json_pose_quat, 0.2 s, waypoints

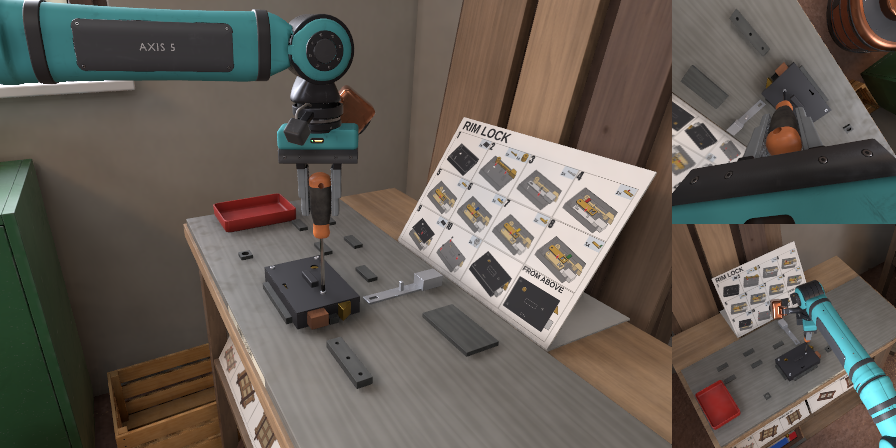R 713 -81 206, 1 -1 -100, -89 45 -2, 33. Camera 464 -708 478, 37 84 -41, 92 -40 0
{"arm": {"position": [0.713, -0.081, 0.206], "rotation": [0.003, -0.524, 0.852, -0.007], "gripper": 0.033}}

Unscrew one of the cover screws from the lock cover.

{"arm": {"position": [0.715, -0.081, 0.202], "rotation": [-0.001, -0.680, 0.733, 0.001], "gripper": 0.023}}
